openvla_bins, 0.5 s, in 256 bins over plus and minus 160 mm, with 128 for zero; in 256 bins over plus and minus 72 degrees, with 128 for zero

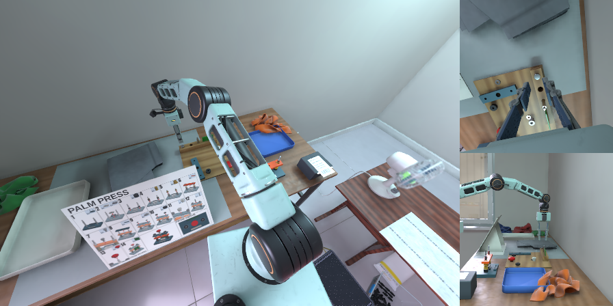R -281 -88 859, 0 64 77, -39 -71 59, 33. Base. Camera 736, 0 -63 -78

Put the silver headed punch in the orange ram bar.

126 145 150 128 128 128 59 128 128 128
